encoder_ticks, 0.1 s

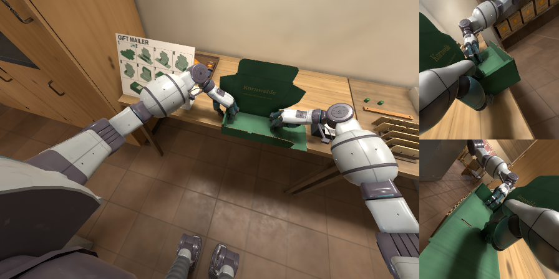R joints 50 36 -31 85 98 -65 -85, 717 -149 803, 24 37 -90, -6 93 36, 0, tips 18 50 150, 35 66 155, 5 68 155. L joints 58 34 -41 87 85 -72 -60, 693 106 802, 0 -14 -99, -5 99 -14, 11, tips 22 -52 150, 30 -83 153, 6 -84 153. Torso joints 488. Base. Head 18 59. Camera 172 22 1437, 49 16 -86, 31 -95 0
2620,2459,1691,3012,3164,1307,1076,0,18,50,150,35,66,155,5,68,155,2705,2433,1584,3041,3018,1229,1365,11,22,-52,150,30,-83,153,6,-84,153,488,0,0,2048,2252,2724

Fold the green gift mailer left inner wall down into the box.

2620,2451,1688,2995,3166,1302,1057,0,24,71,143,29,47,147,6,58,150,2689,2426,1612,3022,3070,1237,1316,1,24,-69,143,29,-71,150,6,-80,152,487,0,0,2048,2252,2724
